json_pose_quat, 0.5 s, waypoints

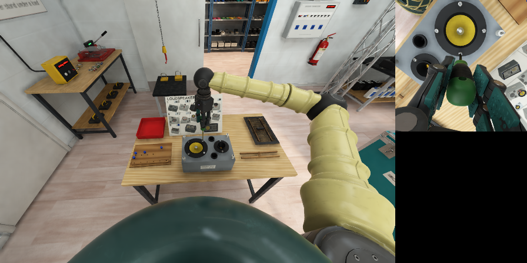R 640 -81 316, -1 -1 -100, 90 44 -1, 31. Base. Head -5 48. Camera 129 -8 802, 67 -6 -74, -9 -100 0
{"arm": {"position": [0.640, -0.081, 0.316], "rotation": [0.001, -0.528, -0.849, 0.006], "gripper": 0.031}, "base": [0.000, 0.000, 0.000], "head": [-0.087, 0.838]}

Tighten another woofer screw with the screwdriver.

{"arm": {"position": [0.642, -0.082, 0.313], "rotation": [-0.002, -0.878, -0.478, 0.003], "gripper": 0.000}, "head": [-0.086, 0.838]}
